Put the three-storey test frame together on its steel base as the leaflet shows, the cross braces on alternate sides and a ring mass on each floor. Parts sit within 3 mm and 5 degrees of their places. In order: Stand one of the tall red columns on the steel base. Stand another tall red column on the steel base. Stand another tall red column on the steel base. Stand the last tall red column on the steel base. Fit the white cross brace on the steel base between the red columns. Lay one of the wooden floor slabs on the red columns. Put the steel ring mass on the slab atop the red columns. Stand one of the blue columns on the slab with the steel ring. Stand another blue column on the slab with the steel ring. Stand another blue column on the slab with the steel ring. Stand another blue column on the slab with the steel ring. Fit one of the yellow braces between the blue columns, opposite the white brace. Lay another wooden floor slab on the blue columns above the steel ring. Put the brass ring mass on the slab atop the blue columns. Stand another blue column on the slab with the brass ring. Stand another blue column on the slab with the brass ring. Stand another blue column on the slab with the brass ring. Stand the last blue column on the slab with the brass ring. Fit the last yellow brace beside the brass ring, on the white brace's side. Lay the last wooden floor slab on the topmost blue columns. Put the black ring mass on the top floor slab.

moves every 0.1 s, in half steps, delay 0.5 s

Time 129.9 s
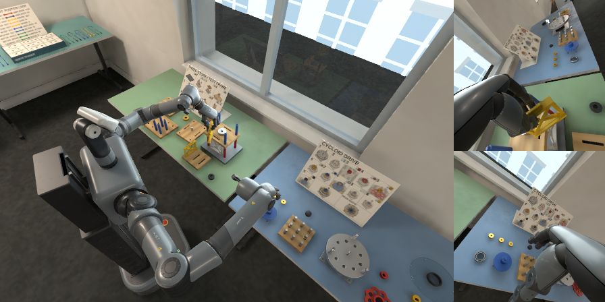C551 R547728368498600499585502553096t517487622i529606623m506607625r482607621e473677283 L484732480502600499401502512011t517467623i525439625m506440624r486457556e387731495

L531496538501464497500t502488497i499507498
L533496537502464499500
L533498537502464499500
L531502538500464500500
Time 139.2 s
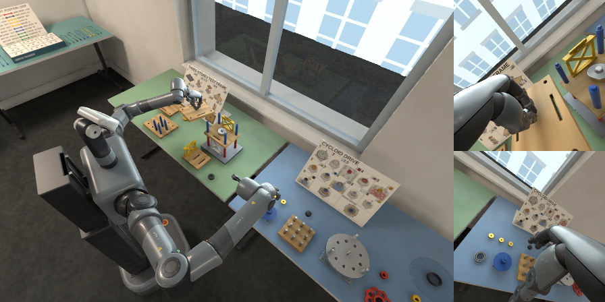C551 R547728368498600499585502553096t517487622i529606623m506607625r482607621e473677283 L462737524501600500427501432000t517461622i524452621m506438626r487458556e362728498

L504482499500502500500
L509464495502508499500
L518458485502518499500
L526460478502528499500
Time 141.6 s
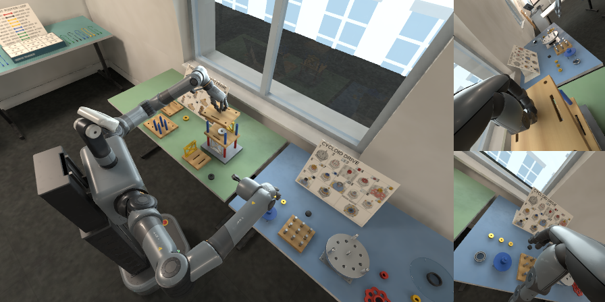C551 R547728368498600499585502553096t517487622i529606623m506607625r482607621e473677283 L497721501512599499411511544000t517461622i524452621m506438625r486457557e397720497

hold
hold
hold
L500498500
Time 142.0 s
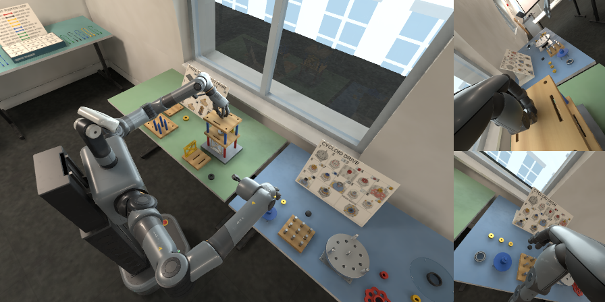C551 R547728368498600499585502553096t517487622i529606623m506607625r482607621e473677283 L499729499513599498414512550000t517461622i524452621m506438625r486457557e398723495

L499498498501502502500
L501498497503504503500
L501502497503504503500
L499508498
L499512498t503475489m500523486
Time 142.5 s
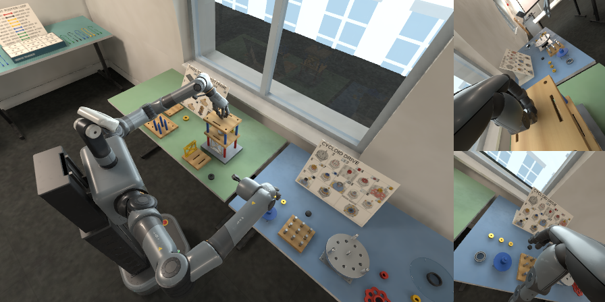C551 R547728368498600499585502553096t517487622i529606623m506607625r482607621e473677283 L498730499513599498414512550000t517461622i524452621m506439625r486457557e397724495

L497512499
L497512499
L498510501
L498506501
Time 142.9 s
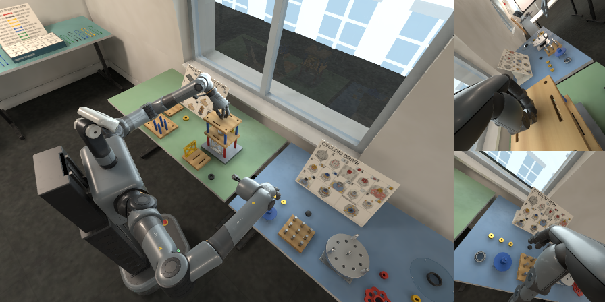C551 R547728368498600499585502553096t517487622i529606623m506607625r482607621e473677283 L499731499511599499415509552000t517461622i524452621m506439625r486457557e399723495

hold
hold
Lt502487495i500503498m500513494
Lt500501500i500501500m500501500
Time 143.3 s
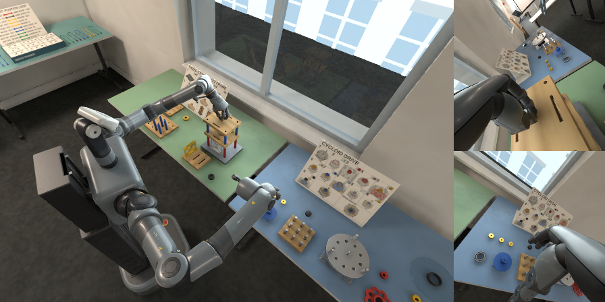C551 R547728368498600499585502553096t517487622i529606623m506607625r482607621e473677283 L499734499510599499415509552000t517462623i524452621m506439625r486457557e398724495

Li500499500m500499500
Lt500501500i500498500m500499500
Lt500501500i500497500m500499499
L500498500t500502500i500496500m500498499
Lt500509500i501485502m500493498r500501504
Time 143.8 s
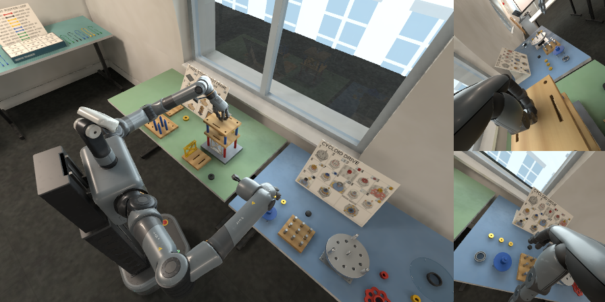C551 R547728368498600499585502553096t517487622i529606623m506607625r482607621e473677283 L498735499510599499415509552000t517462623i524452621m506438625r486457557e398725495

Lt500514501i502476503m500487499r500502506
Lt500518501i503468502m500484500r500503507
L500496500t500520500i502475501m500483500r500501505
L500474500t500520500i502482500m500484500r500500504
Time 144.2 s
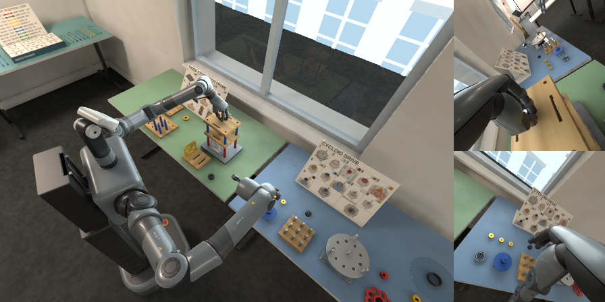C551 R547728368498600499585502553096t517487622i529606623m506607625r482607621e473677283 L498735499511599499415509552005t517464623i524450621m506435626r486457557e397725495

L495452504500498500500t500515500i501490501
L478448521501492502500m500495500r500500502
L460458542499486503500
L445486560499480503500
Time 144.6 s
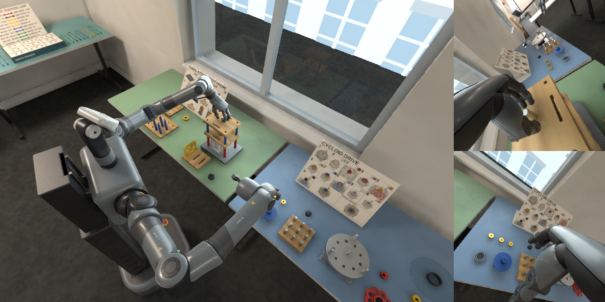C551 R547728368498600499585502553096t517487622i529606623m506607625r482607621e473677283 L498735499511599499415509552041t517479624i526423624m506421625r487460563e398725495

L435518568499474503500
L433538569499474503500
L435546568499476503500
L439548567499476503500
